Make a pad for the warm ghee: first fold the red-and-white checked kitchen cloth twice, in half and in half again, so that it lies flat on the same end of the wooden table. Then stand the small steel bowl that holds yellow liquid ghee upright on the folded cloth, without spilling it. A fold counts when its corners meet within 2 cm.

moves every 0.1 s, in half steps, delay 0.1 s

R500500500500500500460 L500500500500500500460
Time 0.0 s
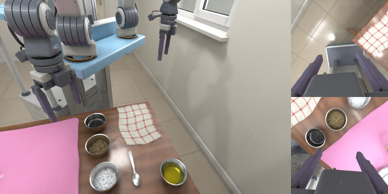C538 R445581329500600500457500410080e439458372 L526568417500600500457500410080e489458461

R508500501500504500460 L490502494500504500460
R521502502500510500464 L474508485500510500463
R543504507501522498500 L450516469501522498500
R563506509501532498500 L424524454501532498500
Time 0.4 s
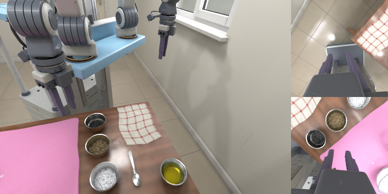C538 R447581329500600500453500412026e440458372 L523569415500600500453500412025e489458460

R582506510501542498500 L403530441503542499500
R595508511503548499500 L390534431501548498500
R601508513503550497500 L382536428501550498500
R602510514503552497500 L379536427501552498500
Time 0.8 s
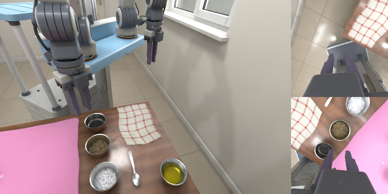C538 R461582330500600501433501425026e445459371 L507574405502600501433502426025e486459453

R602508514502552496500 L377536426503552499500
R604508514502554496500 L376536423503554499500
R602508514502552496500 L379536427502552501500
R596508513502550496500 L384534429500548500500
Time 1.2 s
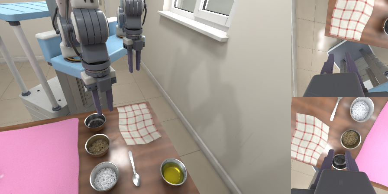C538 R475583332502600501417502444026e450460369 L490579395504600502417504445025e482462445

R582508512502542496500 L401530440500542500500
R563506509502534496500 L422524453500532500500
R543504507502522496500 L450516469500522500500
R524502504
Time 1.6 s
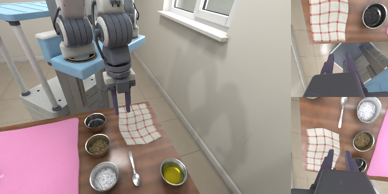C538 R489584334504600501406504466026e458462368 L474584385505600502406505465025e474467434

R510500502 L490502494
hold
hold
hold
L500500500
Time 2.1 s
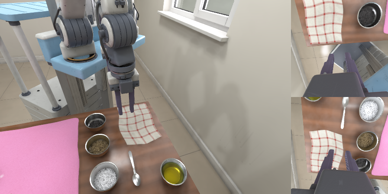C538 R490584334504600501406505467026e458463368 L473584384504600502406505467025e474468434

R500504500 L500504500
R500514500e500514500 L500514500e500514500
R500528500e500530500 L500530500e500530500
R500546500e500546500 L500546500e500546500
R500560500e503556497 L500560500e500556496
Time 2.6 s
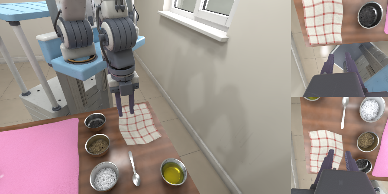C538 R490588334504600502406505467026e458466367 L473588384504600502406505467025e474471433

R500566500e507560494 L500566500e500560494
R500564500e504560495 L500564500e500560496
R500560500e503558499 L500560500e501558498
R500558500e500558500 L500558500e500556500
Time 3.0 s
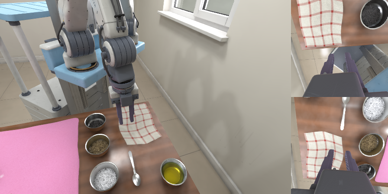C538 R490598334504600501406505467026e459475366 L473598384504600502406505467025e473481433

R500556500e500558500 L500556500e500556500
R500556500e500556500 L500556500e500556500
R500556500e500556500 L500556500e500556500
R500556500e500556500 L500556500e500556500
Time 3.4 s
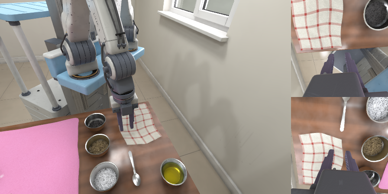C538 R490607334504600501406505467026e459484366 L473607384504600502406505467025e473489432

R500554500e499556502 L500554500e501556503
R500556500e499556502 L500556500e501556503
R500550500e496556505 L500552500e500554504
R500542500e494550509 L500542500e501550509
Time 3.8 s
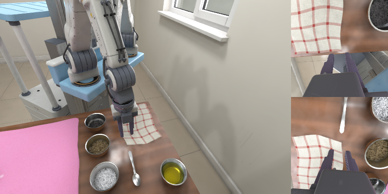C538 R490616334504600501406505467026e459493367 L473616384504600502406505467025e473498433

hold
R500512500
hold
hold
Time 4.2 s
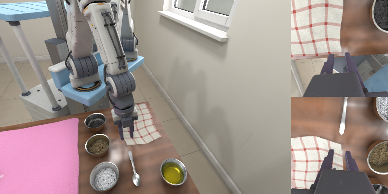C538 R490619334504600501406505467026e458497368 L473619384504600501406505467025e474502434

R499520502 L500522500
R497536501 L500538500
R498546499 L500548500
R498546499 L500546500
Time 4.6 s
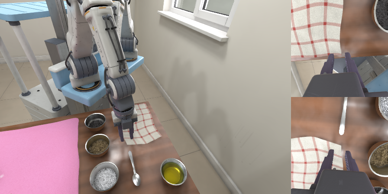C538 R490623334504600502406505467026e460499365 L473624384504600502406505467025e473504431

R500538500 L500538500
R500530500 L499530502
R500520500 L500518500
R500510500 L499510502
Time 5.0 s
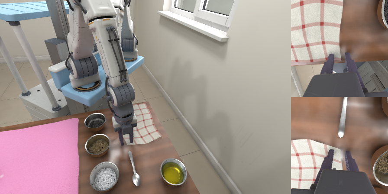C538 R490628334504600501406505467026e463501362 L473628384504600501406505467025e473506428

hold
hold
hold
R504508502 L504508502
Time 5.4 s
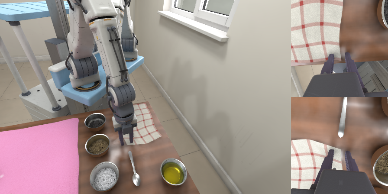C538 R490628334504600501406504467026e463501362 L473628384504600501406504467025e473506428

R506506502501500498493 L506506502500500500494
R509506504 L509506504
R513506505501500498489 L511506505501500498493
R515506506 L513506505
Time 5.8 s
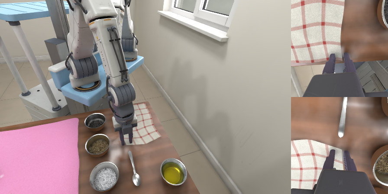C538 R490628334504600501406504467012e463501362 L474628384504600501406504467013e474506428

R513506505500500500494 L511506505501500498494
R511506505500500500494 L513506505500500500494
R509506504 L511506505
R507506503
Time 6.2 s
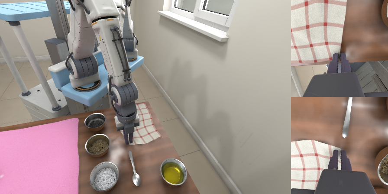C538 R492628335504600501406504467006e464501362 L475628384504600501406504467006e474506428

L507506505
R504506502502500501490 L505506504503500499490
hold
hold
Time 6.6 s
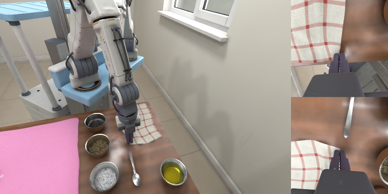C538 R493628335504600501406504467001e465501362 L476628385504600501406504467002e475506428

hold
R504498502499500502500 L503498503499500502500
R506484502498500506500 L505484504497500507500
R513466505495500513500 L513466505497500514500
R521444506492500519500 L521446506494502519500
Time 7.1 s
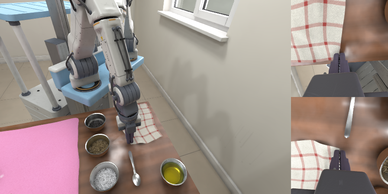C538 R493627335502600501406502467001e465501364 L476627385502600500406502467002e476505430

R527440509492500520500 L527440509494500521500
R527446509494500519500 L527446509494500519500
R521462506496502516500 L521462506494500515500
R514480503 L514480503
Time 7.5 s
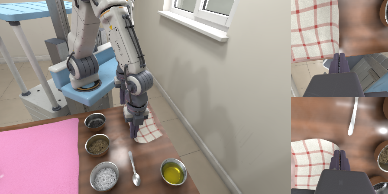C538 R497618337492600497406492467001e465499370 L480618386492600497406491468002e481500438

hold
hold
hold
R500500500
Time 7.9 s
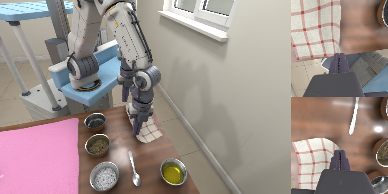C538 R498617337489599497406488468001e466499370 L481617387489599496406488468002e481500439

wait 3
R510496491499498502500 L510496491499500502500
R521492485498498504500 L519492484500500504500
R531488478498498506500 L527488476500498506500
R531488478497498507500 L528488475498498506500
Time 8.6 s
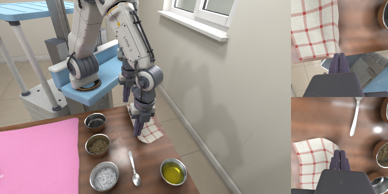C538 R501616335488599496406487467001e468500369 L484616385488599496406487468002e483500438

R522492483 L520490482
L513496490498500504500
R503498497
L501500498
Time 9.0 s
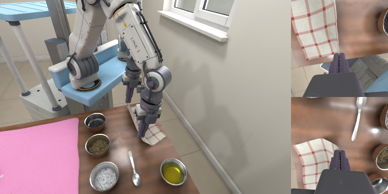C538 R503615333485599495407484467001e470501368 L486615383485599495407485467002e485501437

hold
hold
hold
R514496508499496502500 L503496503499494502500
R531494515498490506500 L509492506498488506500
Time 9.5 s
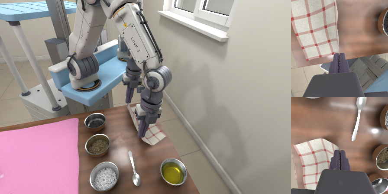C538 R504614333485599495407484467001e470501369 L486615382485599495407484467002e485501437

R554490526495484511500 L521490513495484511500
R568490534493484517500 L534490518491484516500
R578496541492486520500 L551496527490488520500
R580506541488492523500 L567504532488492523500
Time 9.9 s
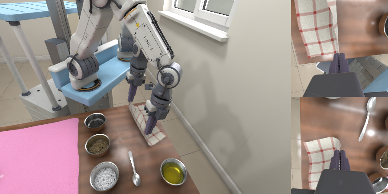C538 R512613337480598491411478461001e474503370 L490613384480598491411478461002e487500440

R577522538487496527500 L571522533489494528500
R570536535487498527500 L568536530488496530500
R554548526487498527500 L555548524489498528500
R539552520488498523500 L540552518488498523500
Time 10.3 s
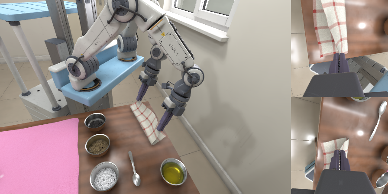C538 R523616343466593484416463460001e488511373 L500617389466593484417463460002e496501441

R525552512490498520500 L527550513490500520500
R518546509491498516500 L518544509491498516500
R511532505 L511530505
R506516502498500506500
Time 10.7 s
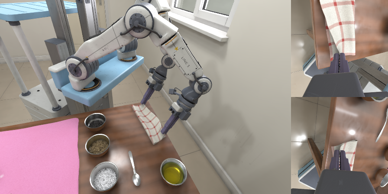C538 R528624345457588479421452462001e499522375 L505624392456587479421451462002e506507437

L502506501
R500502500
hold
hold
R500498500500500500513 L500498500500500500513
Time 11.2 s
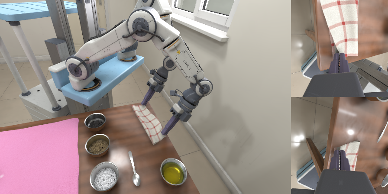C538 R528626346455587478422450462001e501525375 L505626392455587478422450462002e509508436

R502496501 L502496501
R504492502500498500500 L502494501
R506488502 L506490502
R512476507502492501500 L512476507
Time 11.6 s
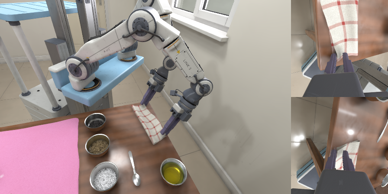C538 R529625346455587478422450462014e501524375 L505625392455587478422450462015e509508437

R519462512504486500511 L520460510500500500540
R520450521507478499500 L528444520500500500540
R517446528510470496500 L533436526500502500535
R503454536512464496500 L534438540
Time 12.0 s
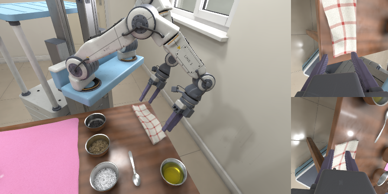C538 R531619348458588477425452455025e499521378 L509619394456587478422450462055e507504442

R490466541515458495500 L531444547
R479476547515456495500 L528448553
R471482551516454493500 L525450555
R468486552516454493500 L524450557
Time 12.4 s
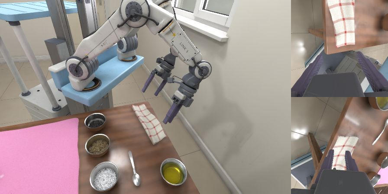C538 R530614354465590475436458436025e492513382 L514610401455587478422450462080e505500450

R465486553515452495500 L523452559
R466488551517454496500 L526452558
R465490553517454496500 L526452558
R466492551517454496500 L526454558
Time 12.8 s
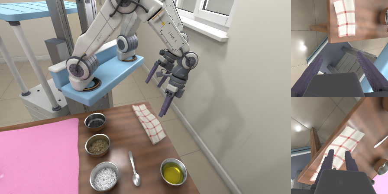C538 R525612362475593475454466418025e483505387 L517602410455587478422450462080e502497457

R468496552516454493500 L525456555
R469498550516454493500 L522460552
R469502550516454493500 L520464547
R466504551515452495500 L516472539
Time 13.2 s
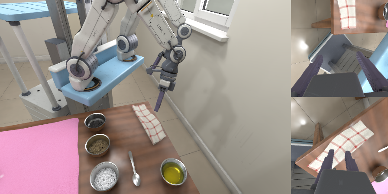C538 R519611370484596478476474406025e475500390 L521595419455587478422450462080e499495463

R465508553517452496500 L514478534
R465512555517452496500 L512482529
R465516555517454496500 L513486527
R465520553516454493500 L512488524
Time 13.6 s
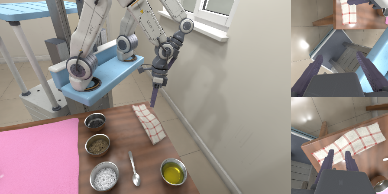C538 R514613379492598483501483401025e468497392 L524592424455587478422450462080e498494465

R465522553516454493500 L512490524
R466524551516454493500 L510490523
R466524551515454495500 L510490523
R470524546515458495500 L509490521
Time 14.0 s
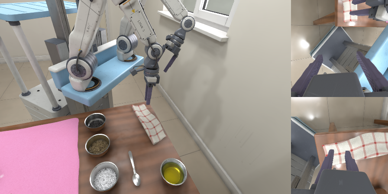C538 R509616387498599490525491404025e464495393 L525590428455587478422450462080e498494467

R474520541512464496500 L508492518
R482514527510476497500
hold
R496502505
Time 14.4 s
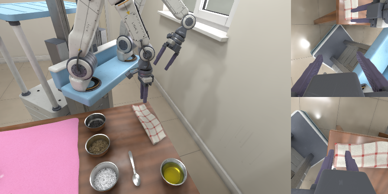C538 R505619393502600496543496410025e463495394 L526589431455587478422450462080e498494468

hold
hold
hold
R500518500
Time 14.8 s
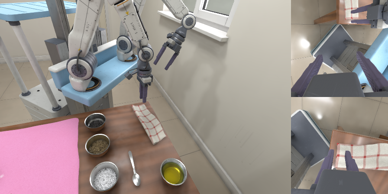C538 R505619393502600497543496410025e463495394 L527589431455587478422450462080e498494468

R502534501
R499544502
R499542502
R500534500
